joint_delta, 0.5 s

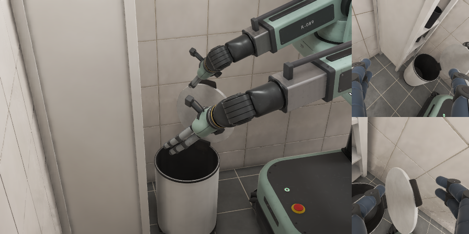R joints -11 74 31 -50 -86 155, 487 -275 668, 4 -77 -64, -72 -46 51, 85, tips 0 -52 145, 12 51 147, -12 51 147. L joints 12 83 91 49 -75 25, 626 113 725, 33 -68 -65, -73 -62 28, 126, tips 0 75 145, 12 -74 147, -12 -74 147. Torso joints 435. Camera 854 1082 1448, -16 -81 -57, -98 21 -1

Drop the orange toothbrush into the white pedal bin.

R516540532487693463501t500500500i500501500m500501500
